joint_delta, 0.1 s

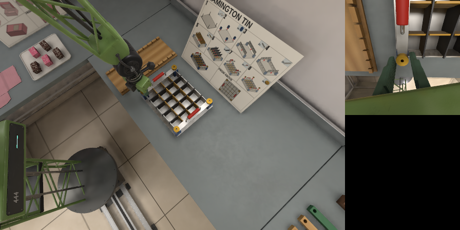R joints -19 45 121 1 15 160, 704 220 916, 0 0 -100, 61 -79 0, 31. Torso joints 755. Base. Camera 781 -144 1556, 3 32 -95, 95 -30 -7

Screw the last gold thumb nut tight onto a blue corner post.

R500500500500500344500 B500500500
